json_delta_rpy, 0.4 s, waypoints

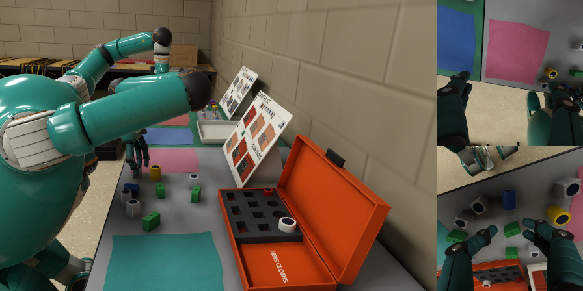R 296 39 97, 18 -8 -98, 36 93 -1, 42, tips 0 -30 145, 12 29 146, -12 29 146. L 401 329 231, -1 0 -100, 0 -100 0, 126, tips 0 75 145, 12 -74 147, -12 -74 147. Base. Camera 250 -939 518, 27 90 -34, 96 -27 5

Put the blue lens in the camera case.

{"right": {"position": {"x": -22.4, "y": 12.3, "z": -17.6}, "rotation": {"roll": 0.1, "pitch": -0.4, "yaw": -0.3}, "grip": 0.34, "thumb": {"thumb_x": 0.0, "thumb_y": 0.0, "thumb_z": -0.1}, "index": {"index_x": 0.0, "index_y": -0.3, "index_z": 0.4}, "middle": {"middle_x": 0.0, "middle_y": -1.0, "middle_z": 0.3}}, "left": {"position": {"x": 0.3, "y": -0.3, "z": 0.1}}, "base": {"forward": -0.1, "left": 0.2, "turn_left": 0.0}}
